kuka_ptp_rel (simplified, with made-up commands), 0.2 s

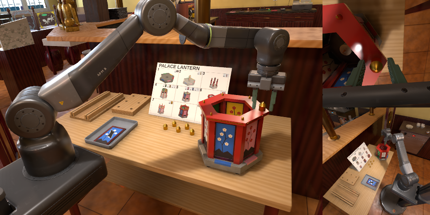R joints 41 66 32 0 82 -47, 566 -522 239, 0 0 -100, 10 -99 0, 44. Torso joints 540. Base. Camera -222 -630 610, 74 51 -44, 54 -84 -7

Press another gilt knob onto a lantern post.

PTP_REL {A1 -0.03, A2 -0.47, A3 -0.17, A4 0.00, A5 0.63, A6 0.03}
